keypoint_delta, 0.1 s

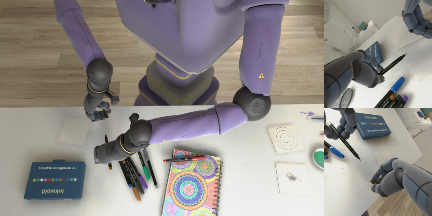R -198 779 422, 31 94 14, -86 34 -38, 7, tips 17 28 106, 26 50 106, 7 50 106. L -167 783 265, -10 99 -2, 97 10 24, 5, tips 17 -30 105, 26 -51 106, 7 -51 106. Camera 1588, 0 87 50, 100 0 0

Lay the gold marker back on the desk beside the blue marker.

R519503506460515487472505489t501512496i500492496m500496498 L488512487517499503526504505t501488496i500508496m500504498
